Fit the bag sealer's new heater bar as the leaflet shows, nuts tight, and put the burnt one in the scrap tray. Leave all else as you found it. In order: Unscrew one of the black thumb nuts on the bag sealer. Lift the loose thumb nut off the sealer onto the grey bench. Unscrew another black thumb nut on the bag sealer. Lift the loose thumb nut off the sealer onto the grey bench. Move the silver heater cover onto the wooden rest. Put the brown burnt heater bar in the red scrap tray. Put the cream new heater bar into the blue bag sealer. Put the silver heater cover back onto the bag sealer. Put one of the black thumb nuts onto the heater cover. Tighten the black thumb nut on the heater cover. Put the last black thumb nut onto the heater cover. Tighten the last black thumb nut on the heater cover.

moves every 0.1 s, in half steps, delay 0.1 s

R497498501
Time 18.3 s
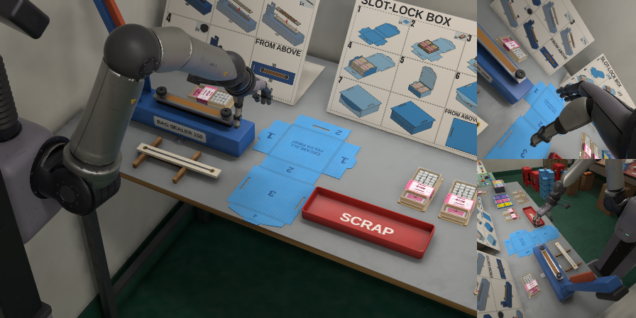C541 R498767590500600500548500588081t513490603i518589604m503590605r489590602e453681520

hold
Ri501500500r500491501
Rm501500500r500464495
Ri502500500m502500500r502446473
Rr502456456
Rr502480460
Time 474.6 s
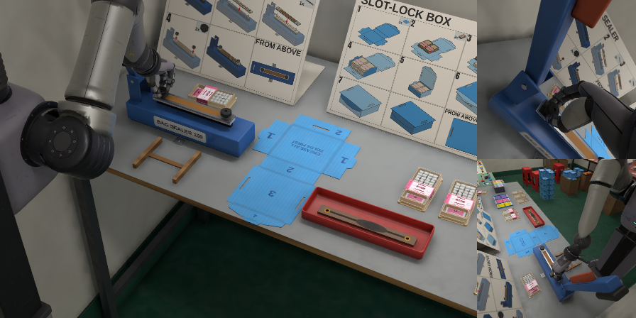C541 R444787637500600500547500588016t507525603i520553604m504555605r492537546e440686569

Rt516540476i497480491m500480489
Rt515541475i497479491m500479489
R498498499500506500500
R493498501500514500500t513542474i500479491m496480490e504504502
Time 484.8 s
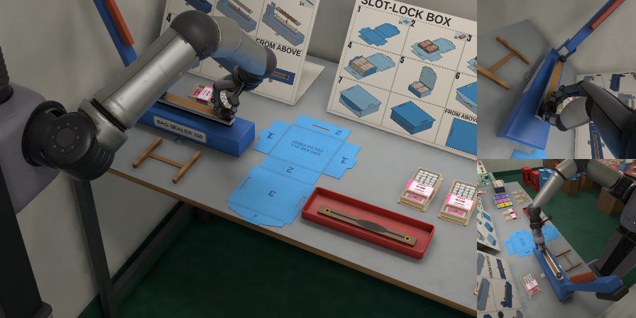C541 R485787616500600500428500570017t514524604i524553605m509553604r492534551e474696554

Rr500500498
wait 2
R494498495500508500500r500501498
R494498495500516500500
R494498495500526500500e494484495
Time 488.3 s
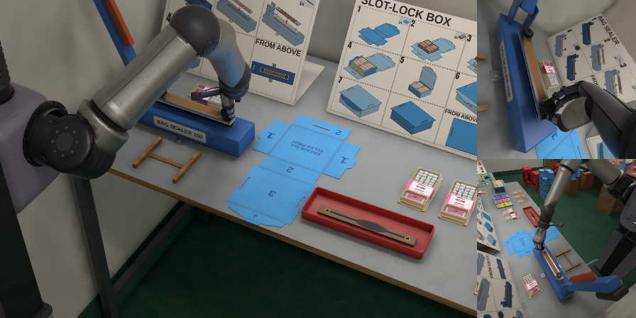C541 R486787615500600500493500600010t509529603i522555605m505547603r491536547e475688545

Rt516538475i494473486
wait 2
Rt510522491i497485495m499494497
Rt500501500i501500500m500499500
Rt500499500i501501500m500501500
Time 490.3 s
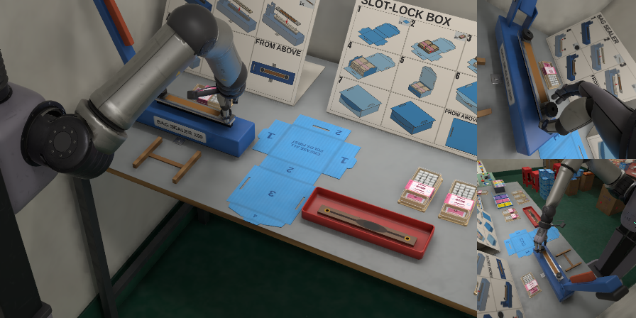C541 R484787615500600500494500600043t513512605i520567605m506567605r491533556e475687546

R496470500
R496454500
R494444499
R493438497501504498500
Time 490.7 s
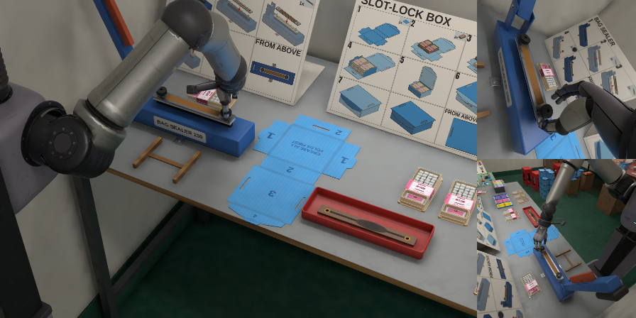C541 R484783615500600500494500600042t513512605i520567605m506567605r491533556e472685546

R489432495501508498500e444446495
R479434488500516500500e441444489
R465438481498522499500e440442482
R449448471498526499500e449446467
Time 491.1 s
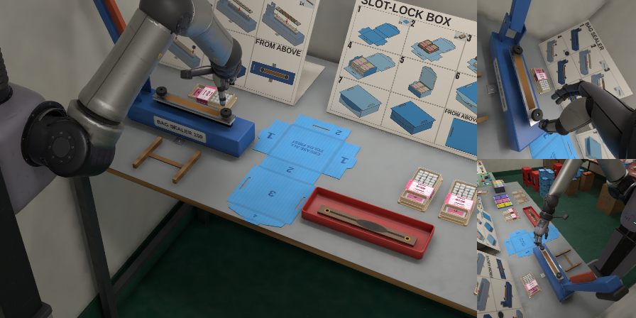C541 R482772614500600500500500600042t513512605i520567605m506567605r491533556e465676544

R440456462500530500500e457450455
R436462458500530500500e462456450
R434466457500530500500e464462450
R435470460500528500500e467466453
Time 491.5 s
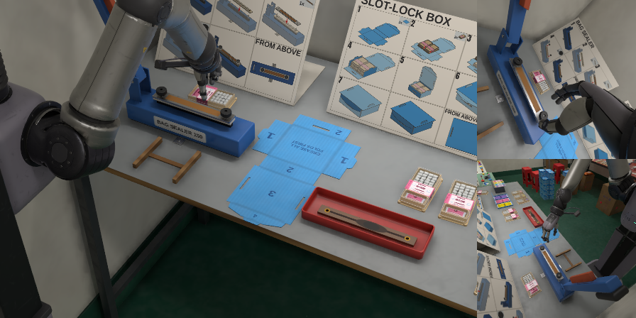C541 R473765608500600500516500599042t513512605i520567605m506567605r491533556e457668538

R439472462500528500500e464470458
R444474464500526500500e461472466
R449476467498524499500e456474472
R456480472497520501500e455478478
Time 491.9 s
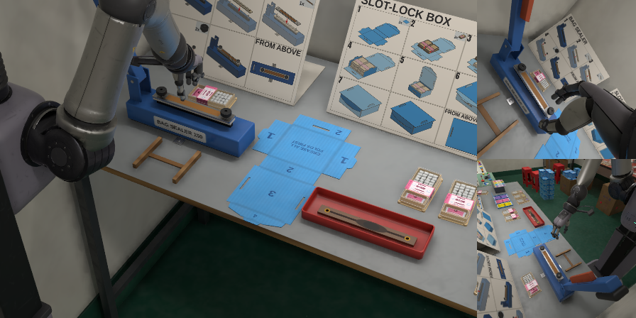C541 R463760602500600501532499595042t513512605i520567605m506567605r491533556e452662530

R463484480499516502500e456482485
R475490488500510500500e469490492
Re482494496
hold
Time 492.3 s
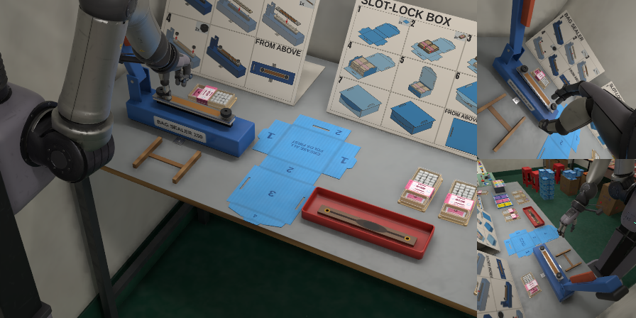C541 R458757598500600500540500592042t513512605i520567605m506567605r491533556e445659526

hold
hold
hold
hold
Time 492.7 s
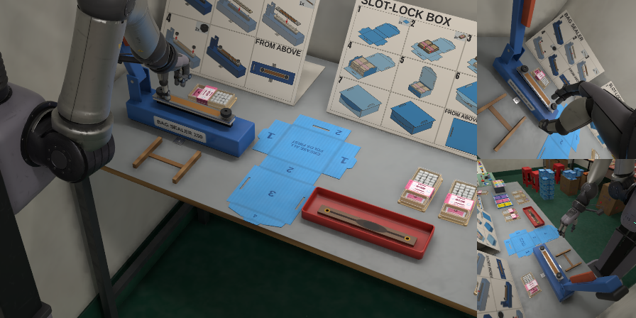C541 R458758598500600500540500592042t513512605i520567605m506567605r491533556e444659526

hold
hold
hold
hold
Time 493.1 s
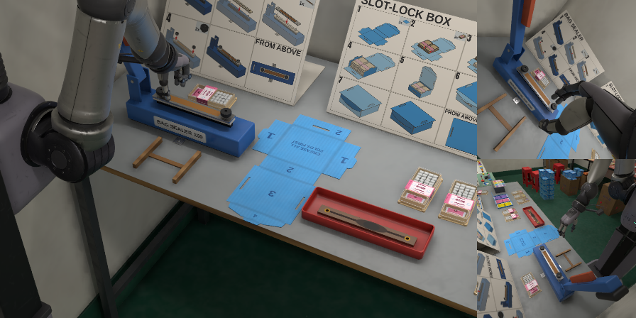C541 R458758598500600500540500592042t513512605i520567605m506567605r491533556e444659526

done
